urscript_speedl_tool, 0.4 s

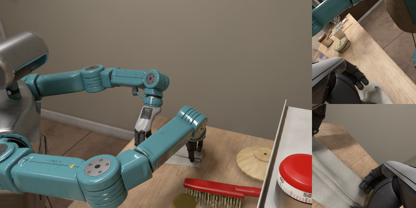R 95 613 779, 1 100 4, 34 -4 94, 39, tips 15 20 124, 21 74 125, 4 74 125. L -67 612 832, 1 100 2, 34 -2 94, 40, tips 15 -20 125, 21 -74 125, 4 -74 126. Camera 642, -2 48 88, 100 5 0

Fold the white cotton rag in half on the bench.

speedl(in_tool([0.001, 0.004, 0.018, 0.00, 0.00, 0.00]), a=5) # right
rq_move(151) # right
set_thumb([0.000, 0.000, 0.000]) # right
set_index([0.000, 0.000, 0.000]) # right
set_middle([0.000, 0.000, 0.000]) # right
speedl(in_tool([0.000, 0.003, 0.022, 0.01, 0.00, 0.00]), a=5) # left
rq_move(150) # left
set_thumb([0.000, 0.000, 0.000]) # left
set_index([0.000, 0.000, 0.000]) # left
set_middle([0.000, 0.000, 0.000]) # left
